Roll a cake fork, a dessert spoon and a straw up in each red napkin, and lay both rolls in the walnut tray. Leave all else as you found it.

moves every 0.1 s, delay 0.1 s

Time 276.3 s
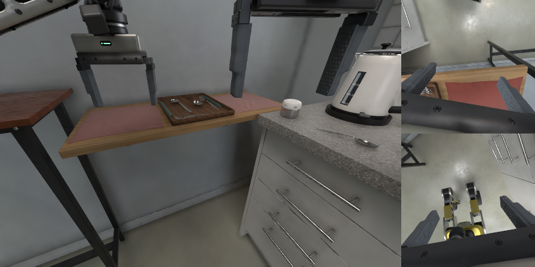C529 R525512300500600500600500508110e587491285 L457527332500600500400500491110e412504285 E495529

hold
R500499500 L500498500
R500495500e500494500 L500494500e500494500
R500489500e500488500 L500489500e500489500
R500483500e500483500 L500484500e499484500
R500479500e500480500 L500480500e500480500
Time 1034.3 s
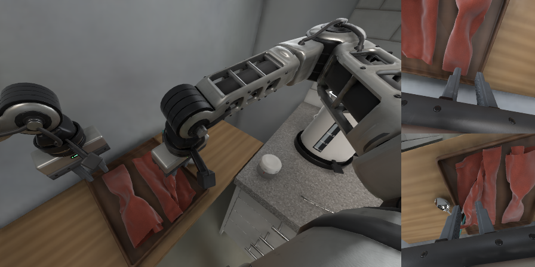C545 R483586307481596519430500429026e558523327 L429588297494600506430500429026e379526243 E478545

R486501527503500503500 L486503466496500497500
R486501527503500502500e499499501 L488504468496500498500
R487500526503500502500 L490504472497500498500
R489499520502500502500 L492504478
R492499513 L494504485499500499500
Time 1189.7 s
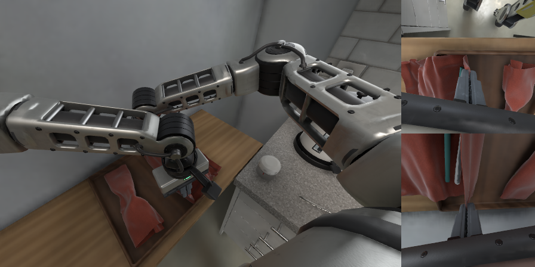C545 R450600334466593518453500412002e539531328 L489600294500600500414500450002e420527282 E478545

R507503506500488500500e509499502 L506503505500513500500
R506504506500488500500 L506504505500513500500
R505504507500487500500 L506505506500512500500
R504505506500488500500 L505506505500511500500
R504506506500489500500 L505506504500512500500
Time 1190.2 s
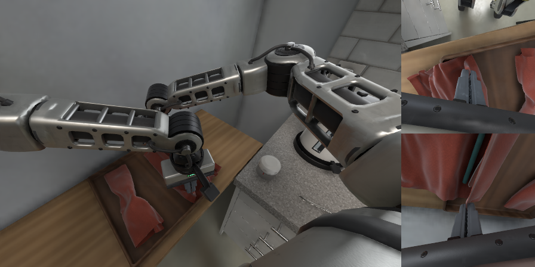C545 R454602338464593509475500403002e543532328 L492602297500600500404500471002e424529283 E478545

R504506504500489501500 L505507503500511500500
R503506504500490501500 L504508502500509500500
R503505503500493500500 L503506502500507499500
R501503501500496500500 L502504501500505499500
R500501501501498500500
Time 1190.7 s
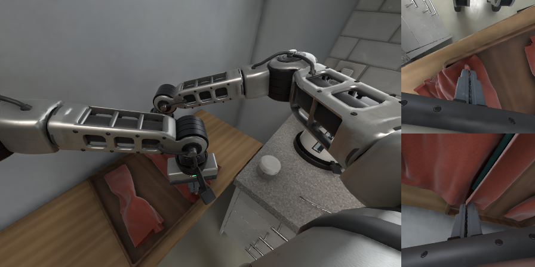C545 R455605339462593503490499401002e545535328 L494605299500600500401500486002e426531284 E478545

hold
L500500500
hold
L500500500499500500500
R499499500499500501500 L500500500498500501500
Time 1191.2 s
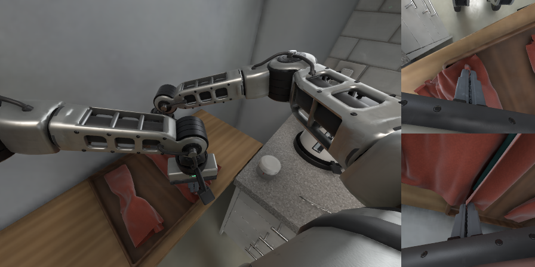C545 R456605339462593504490500400002e545535328 L494605299500600500401500487002e426531284 E478545

R500500500498500502500 L500500500497500503500
R500501500497500504500 L500500500495500504500
R500501500496500505500 L501501500494500506500
R500501500494500505500 L501501500493500507500
R500501500494500506500 L501501500492500508500
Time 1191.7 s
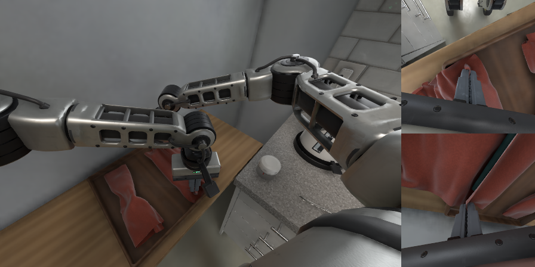C545 R456605339456590497491492401002e548538328 L494605299491599491401490487002e432532285 E478545

R500501500494499506500 L500501500491501508500
R501501500494500506500 L500501500491501508500
R501500500494500506500 L500501501492500508500
R500500500494500506500 L500500501492500508500
R500501500493500506500 L500500501492500508500
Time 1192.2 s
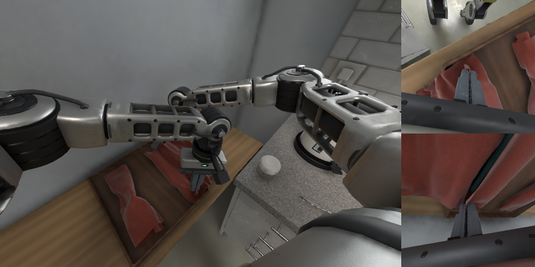C545 R456605339446583487492480402002e553543327 L494606300476594475404473491002e443534286 E478545

R500501500494500506500 L500500501492500509500
R501500500495500506500 L500500502493500508500
R501500500495500506500 L500500502494500507500e518513498
R501500500496500504500 L500500501495500505500e512524497
R501500500497500502500 L499501501496500503500e504527495
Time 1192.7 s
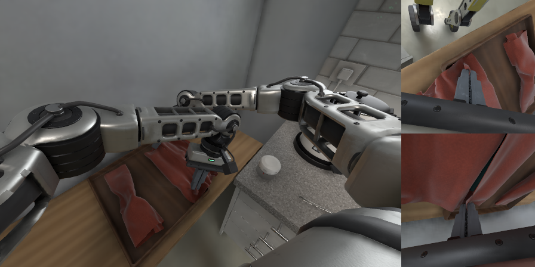C545 R456605339438576479495470405002e556549326 L494605300464586463409460495002e453541285 E478545

R500499500 L499501500498500502500e502519496
hold
hold
hold
hold
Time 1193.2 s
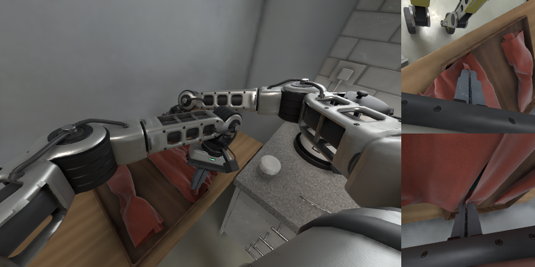C545 R456605339438575478495469405002e557549326 L494606300463584461409458496002e454546285 E478545

R500500500500500500514 L500500500500500500514
R500500500500500500507 L500500500500500500507
hold
hold
hold
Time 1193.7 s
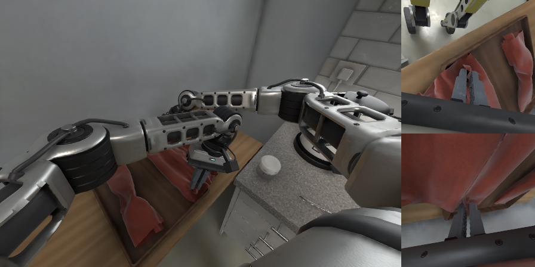C545 R456605339438575478495469405007e557549326 L494606300463584461409458496008e454546285 E478545

hold
hold
hold
hold
hold
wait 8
